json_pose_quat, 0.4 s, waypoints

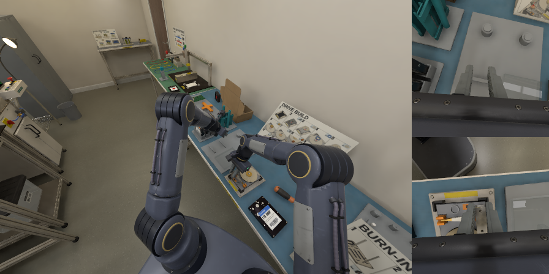R 449 99 66, -23 12 -97, 49 87 0, 17. L 652 249 126, 60 -22 -77, -34 -94 0, 24. Camera 45 41 736, 61 34 -72, 49 -87 0
{"right": {"position": [0.449, 0.099, 0.066], "rotation": [0.126, -0.252, -0.959, -0.032], "gripper": 0.017}, "left": {"position": [0.652, 0.249, 0.126], "rotation": [0.062, 0.925, -0.163, 0.337], "gripper": 0.024}}

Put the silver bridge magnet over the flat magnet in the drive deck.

{"right": {"position": [0.448, 0.096, 0.062], "rotation": [0.127, -0.246, -0.960, -0.031], "gripper": 0.008}, "left": {"rotation": [0.061, 0.925, -0.164, 0.336]}}
